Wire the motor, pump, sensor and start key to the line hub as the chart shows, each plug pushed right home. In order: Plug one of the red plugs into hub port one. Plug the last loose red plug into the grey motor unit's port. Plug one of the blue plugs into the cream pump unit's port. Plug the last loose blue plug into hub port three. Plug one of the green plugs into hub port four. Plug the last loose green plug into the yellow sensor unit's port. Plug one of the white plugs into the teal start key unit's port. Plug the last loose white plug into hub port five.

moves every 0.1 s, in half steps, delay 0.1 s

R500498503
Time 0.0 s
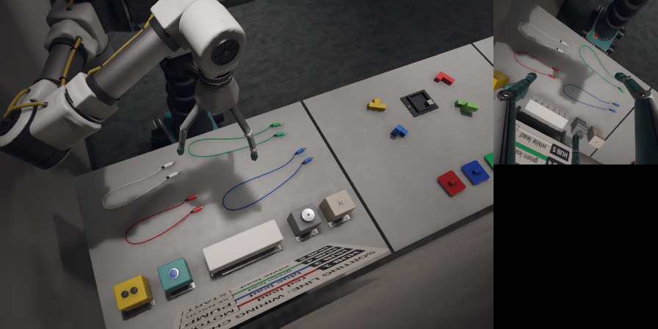C565 R494659341500600500589500546175t500404700i583548700m417548700e415626320

B500505500
B500517500
B500532500
B500546500
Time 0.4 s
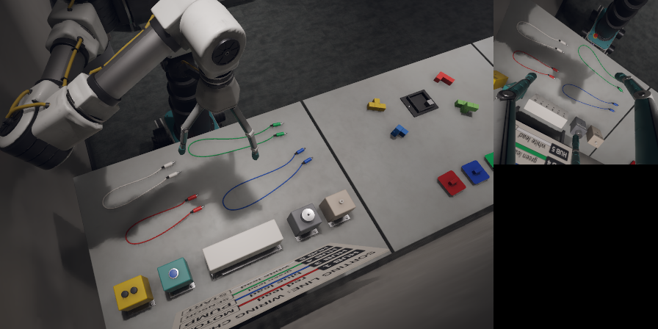C565 R496659342501600501589499546175t500404700i583548700m417548700e417626321

R517496512 B500556500
B500559500
B500555500
B500545500
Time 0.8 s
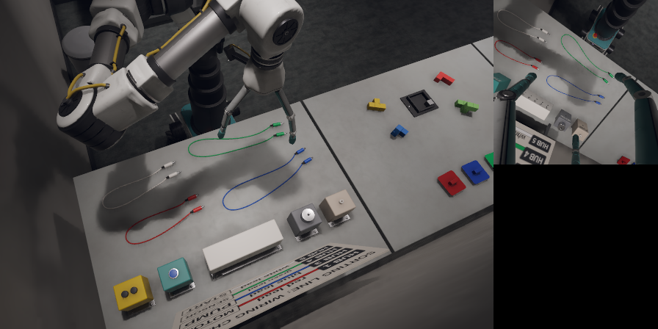C565 R519659354500600500589500546175t500404700i583548700m417548700e439625331

B500531500
B500515500
hold
hold
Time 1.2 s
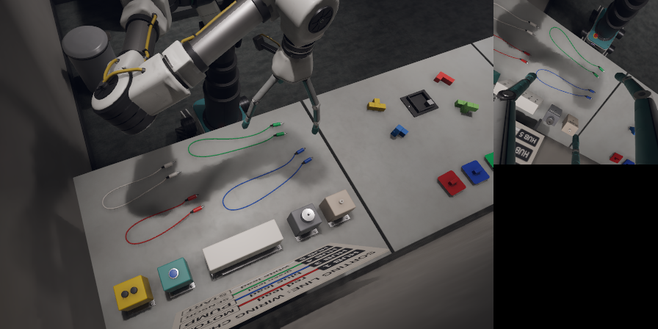C565 R530659360499600500589501546175t500404700i583548700m417548700e448626338

hold
hold
hold
hold
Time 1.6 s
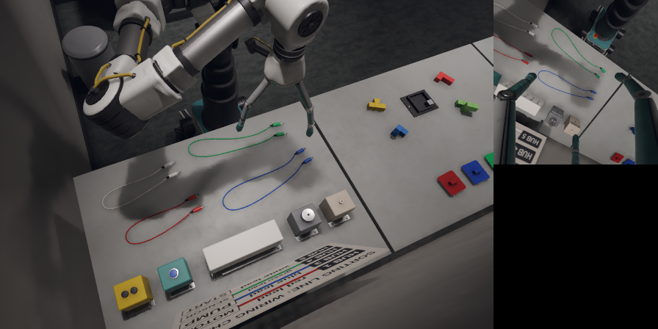C565 R527659358500600501589499546175t500404700i583548700m417548700e448626337

hold
hold
hold
hold
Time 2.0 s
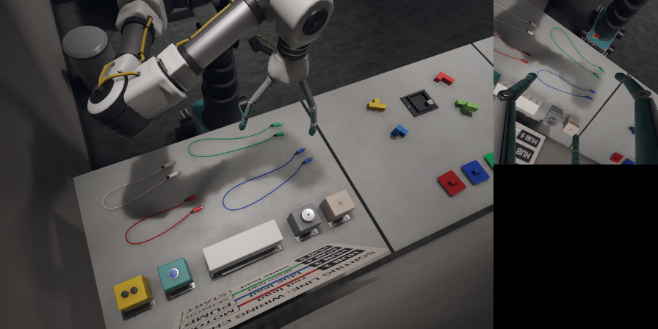C565 R528659359500600500589500546175t500404700i583548700m417548700e449626337

hold
hold
hold
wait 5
R494506499500494500500t500501500i499500500m501500500e484500500
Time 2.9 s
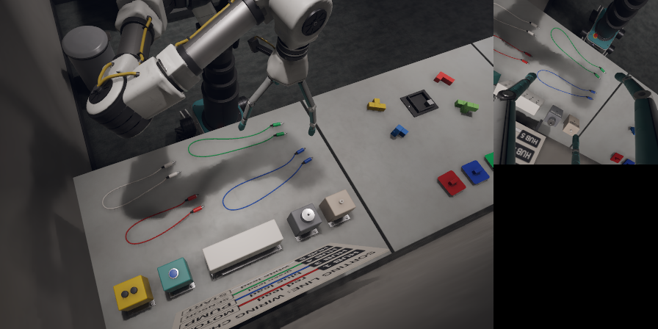C565 R528659359500600500589500546175t500404700i583548700m417548700e449626337

R486514493500488500500t500507500i494497500m506497500e472500500
R476524484500480500500t500512500i490494500m510494500e453502500
R468534477500474500500t500511500i490494500m510494500e439498501
R459546469500466500500t500511500i491494500m509494500e423496504
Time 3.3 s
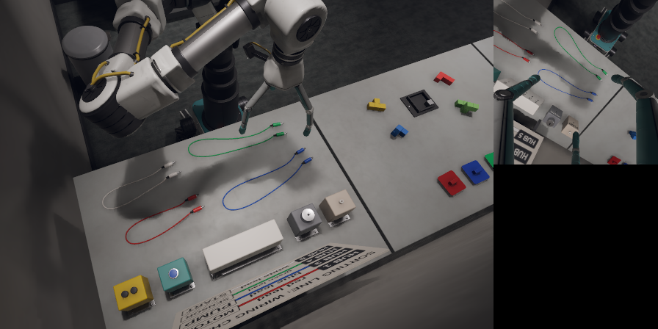C565 R526661358500600501586500551164t500412700i577544700m423544700e446626337

R451554460500460500500t500511500i491494500m509494500e411490509
R445560455500454500500t500511500i491495500m509495500e404490512
R439564452499452498500t500511500i490495500m510495500e403488518
R439566452499450498500t500511500i490495500m510495500e404496519
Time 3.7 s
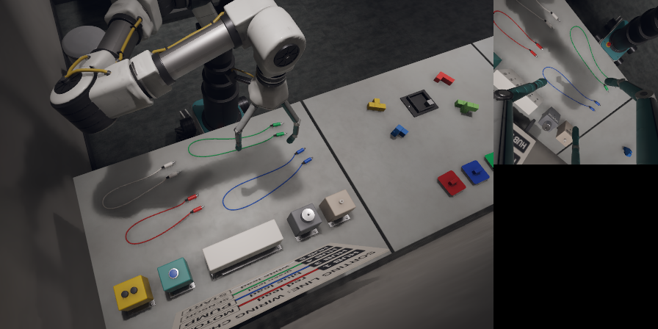C565 R518671351500600501572500569132t500428700i563536700m437536700e433624338

R439566452499450498500t500511500i490495500m510495500e414512519
R440568453498450501500t500511500i490494500m510494500
R440568453498450501500t500511500i490494500m510494500
R440568453498450501500t500511500i490494500m510494500
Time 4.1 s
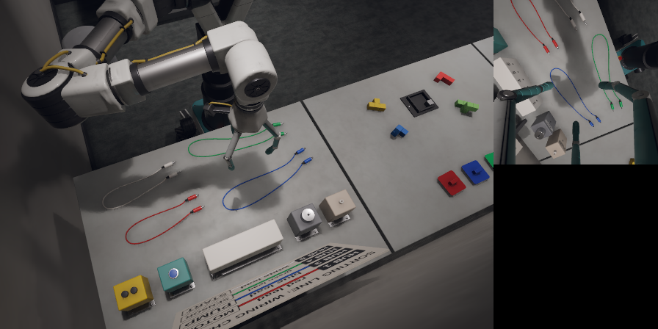C565 R508681343500600501551499586102t500443700i550529700m450529700e420625341

R438566453500452500500t500512500i490494500m510494500
R438566453500452500500t500512492i490494494m510494494
R439568452499450498500t500512481i490494484m510494484
R439568452497450500500t500512470i490494474m510494474
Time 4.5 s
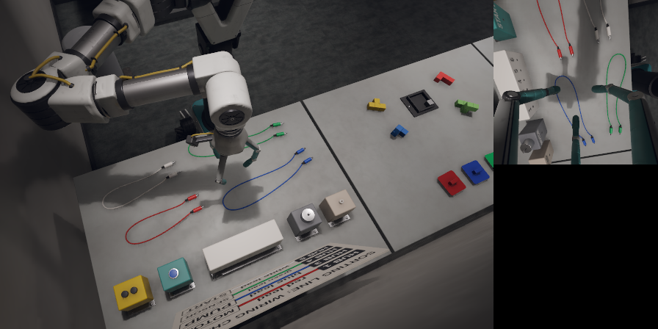C565 R499692335500600501526499597069t500460695i536521696m464521696e410632344

R439566452497450500500t500511477i491494475m509494475
R439566452498450501500t500511489i491495485m509495485e449524526
R439566452498450501500t500510497i491495494m508495494e452520527
R440566453498450501500t500506500i494497499e455524527
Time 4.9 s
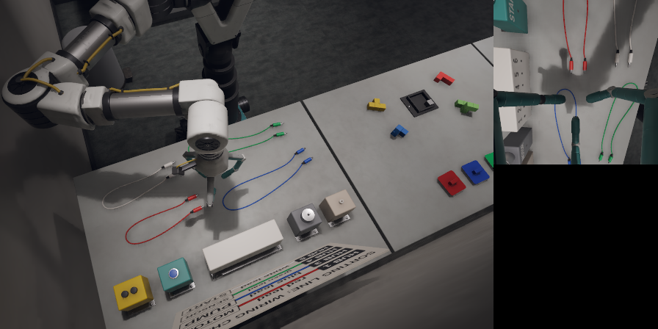C565 R489703327500600501499499600038t500475668i523513668m477513668e401637348

R440566453499450498500t500505500i495497500m505497500e458530527
R439566454499450498500t500504500i496498500m505498500
R440566453499450498500t500505497i494497497m506497497
R442564455498452501500t500501500i498499500m502499500
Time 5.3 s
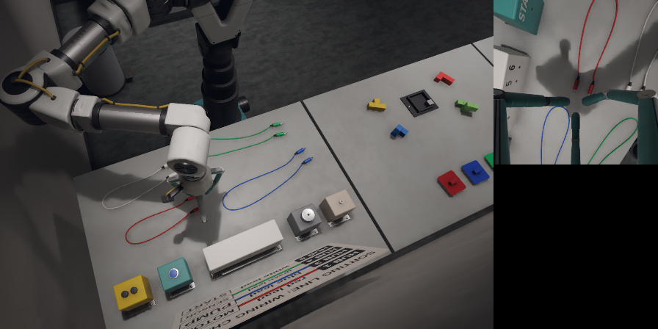C565 R479714319500600501472499596023t500483667i516509668m484509668e394641352

R447558458498456501500
R455548465498464501500
R464538472497470500500
R472530479497478500500
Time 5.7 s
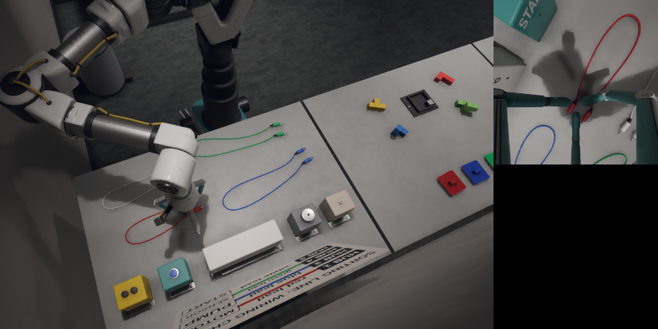C565 R471724312500600501450499587021t500483668i514508668m486508668e390644355

R477524485499482498500
R485514492500488500500
hold
hold
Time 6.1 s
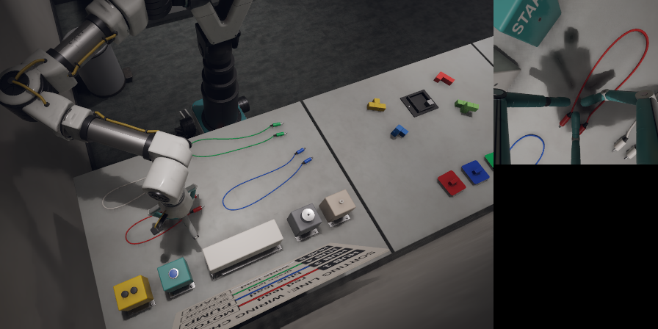C565 R467728309500600500442500582021t500483668i514508668m486508668e389645356

R501498502
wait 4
R504494505
hold
R504494505
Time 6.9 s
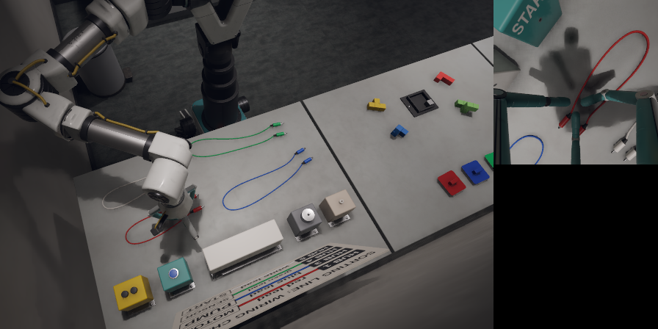C565 R467728309500600500442500581021t500483668i514508668m486508668e389645356

hold
hold
R509502511500502500500
R515506518
R526516531498506501500
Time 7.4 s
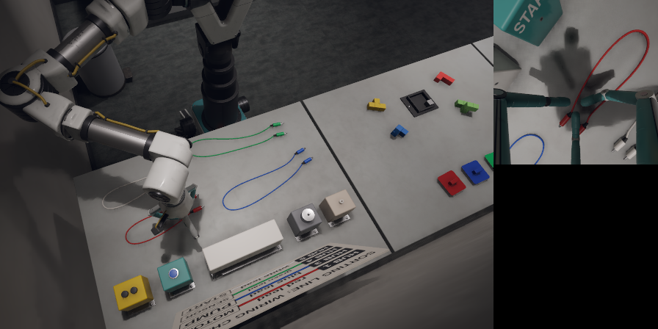C565 R468727310500600500442500581021t500483668i514508668m486508668e389645356

R529524535498506501500
R526528531500506500500
R517526520
hold
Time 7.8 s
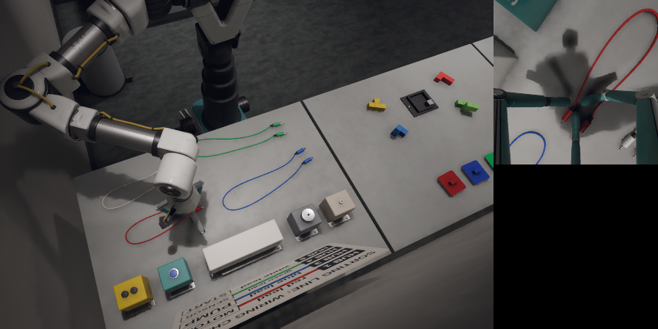C565 R472731314499600500444500583021t500483668i514508668m486508668e391647355

R504508507
hold
Rt500502501i498498500m502498500
Rt500504501i496497500m504497500
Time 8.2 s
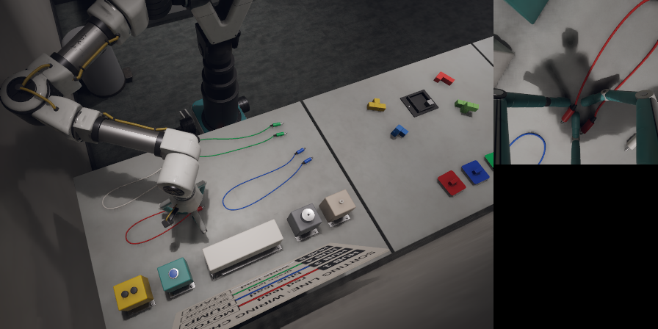C565 R473733315500600500445500583020t500484667i514508668m486508668e391648355

Rt500504501i496497500m504498500
Rt500504501i495498500m505498500
Rt500499501i495498500m500500499
R498504504i495498500m499500500
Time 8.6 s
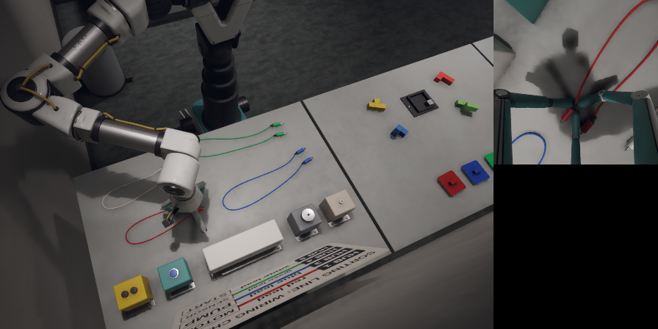C565 R473733315500600500445500583011t500488667i510505668m489507668e391648355

Rt500501500i500500499m501499499
Rt500505498i496497497m508495497
Rt500510495i492494494m513492493
Rt500512493i487492491m515491491
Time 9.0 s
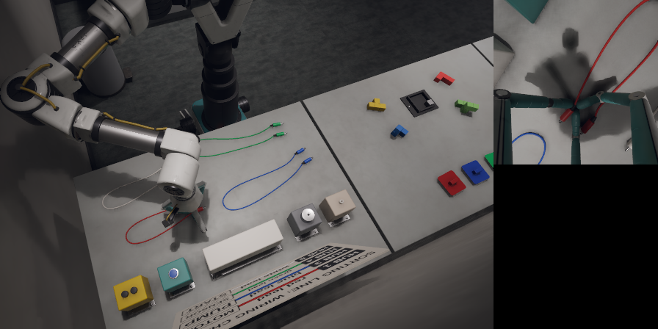C565 R473733315500600500445500583008t500489666i507504667m490506667e391648355

R500500503t500512494i488492492
hold
hold
Ri488492492m512492492
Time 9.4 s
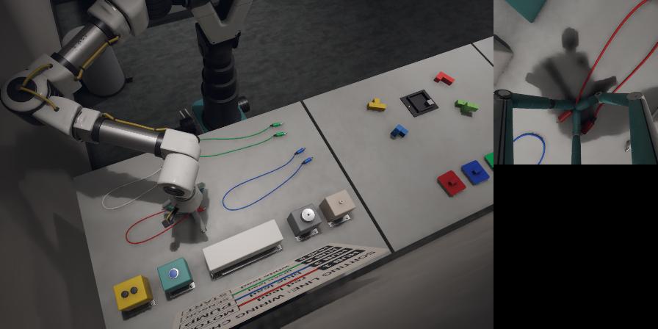C565 R473733315500600500445500583001t500492665i505503665m494505665e391648355

hold
hold
R500488503
R503476503498502501500
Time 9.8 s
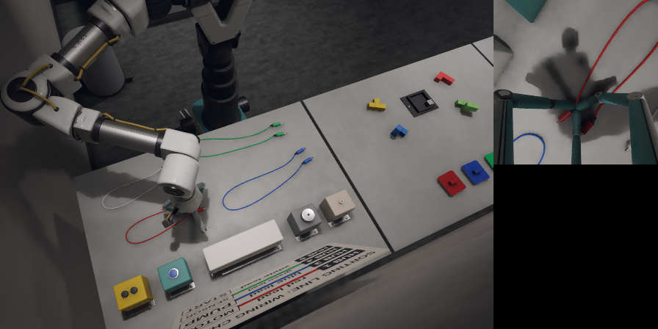C565 R473733315500600500445500583001t500492665i505503665m494505665e391648355

R514460504497512500500t500509495i489494494m510493494
R526450507497522500500t500507497i492495496m508494496e512484490
R542446510499534498500
R551448512499542498500
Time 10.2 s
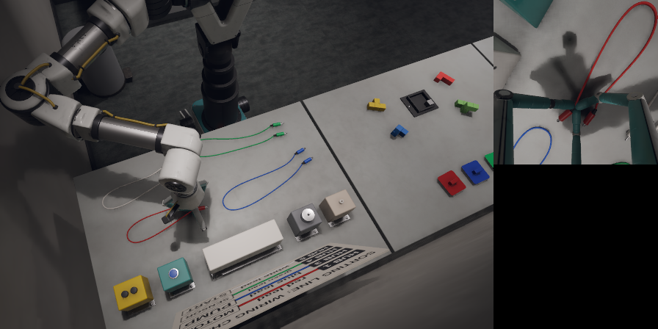C565 R475728315500600499451501587002t500491666i505503666m494505666e391647355

R558454514499548498500t500508496i491494495m508494495
R565462516499550498500
R568472516499550498500
R570478515499550498500
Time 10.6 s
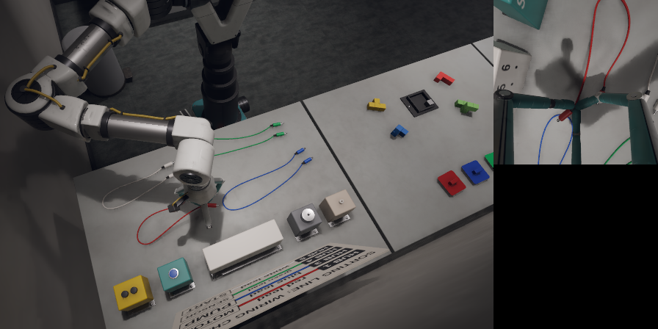C565 R484721317501600498474502597002t500491666i505503666m494505666e397645351

R572484515497550497500
R574490514497550497500
R575494516497548497500
R577498517497548497500e558506476
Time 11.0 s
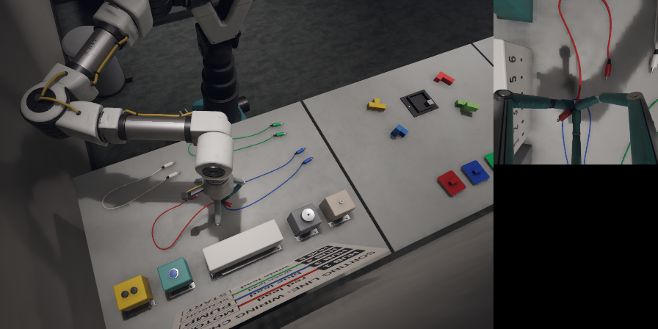C565 R495719319501600497502503600002t500491666i505503666m494505666e405646347

R578498519497550497500
R577500517497550497500
R575500516497550497500
R570504512499550496500
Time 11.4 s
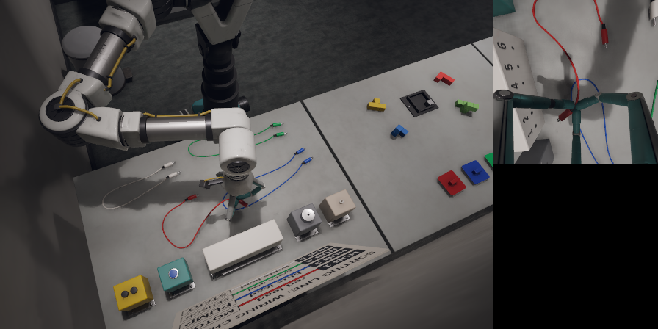C565 R507719321502600496528504596002t500491666i505503666m494505666e415647343

R563510505499548496500
R553516495499546496500
R538520487499540496500
R527520483497534497500
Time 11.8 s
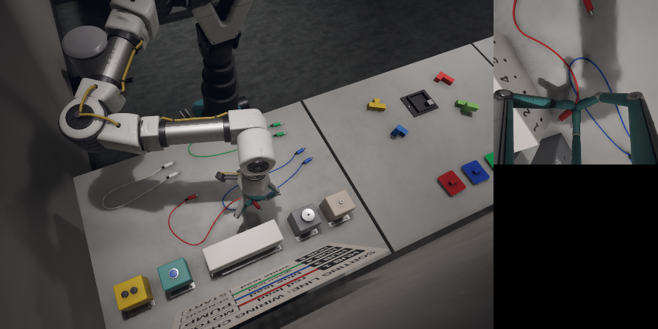C565 R517721321502600495552503585002t500491666i505503666m494505666e424650340

R517516486497524497500
R511512488499516498500
hold
R503502497
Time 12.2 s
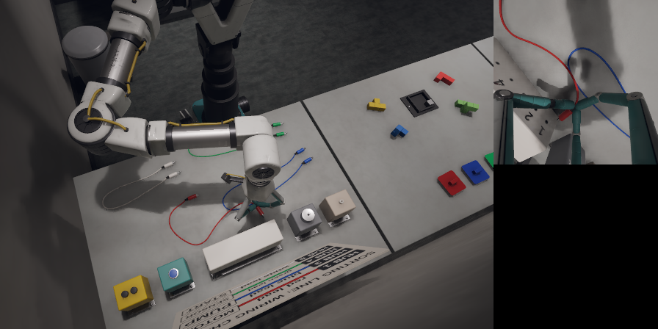C565 R520724318503600494563503577002t500491666i505503666m494505666e427652340

hold
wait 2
R503498500500504500500
R503496497500510500500
R506496492503516500500
